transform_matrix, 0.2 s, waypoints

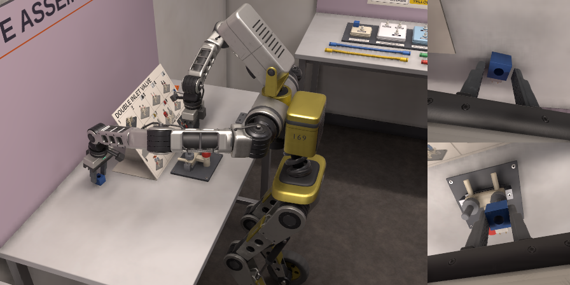R 341 32 128, 0 0 -100, 0 -100 0, 31. L 634 275 33, 20 -4 -98, 17 99 0, 44. Base. Camera -277 1456 1190, 29 -76 -58, -94 -34 -2
right matrix: 1.000 0.002 -0.001 0.341 0.002 -1.000 0.000 0.032 -0.001 0.000 -1.000 0.128; gripper: 0.031
left matrix: -0.964 0.172 0.203 0.634 0.167 0.985 -0.040 0.275 -0.207 -0.005 -0.978 0.033; gripper: 0.044
base: 0.000 0.000 0.000

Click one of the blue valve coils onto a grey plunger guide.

right matrix: 1.000 0.002 -0.001 0.341 0.002 -1.000 0.001 0.033 -0.001 -0.001 -1.000 0.127; gripper: 0.000
left matrix: -0.963 0.172 0.205 0.634 0.168 0.985 -0.040 0.275 -0.209 -0.005 -0.978 0.024
